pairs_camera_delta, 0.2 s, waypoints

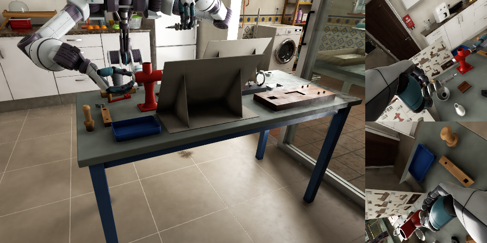R -231 -185 974, 92 -18 36, 16 98 9, 19, tips 22 39 153, 34 77 155, 9 79 155. L 17 -505 1182, 0 90 44, -38 -41 83, 32, tips 22 -32 153, 34 -84 154, 8 -84 154. Base. Camera 1230, 1 -88 -47

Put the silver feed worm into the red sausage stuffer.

R: position x=+1 y=+1 z=+0 rotation rx=+0.1 ry=+0.0 rz=+0.0 grip=-1 thumb thumb_x=+0 thumb_y=-1 thumb_z=+1 index index_x=+0 index_y=+0 index_z=+0 middle middle_x=-1 middle_y=-2 middle_z=-1 | L: position x=+2 y=+43 z=-38 rotation rx=-3.3 ry=+0.0 rz=-1.2 grip=-15 thumb thumb_x=+2 thumb_y=-31 thumb_z=-10 index index_x=-2 index_y=+16 index_z=-4 middle middle_x=+0 middle_y=+14 middle_z=-6 | base forward=+0 left=+0 turn_left=+0.0
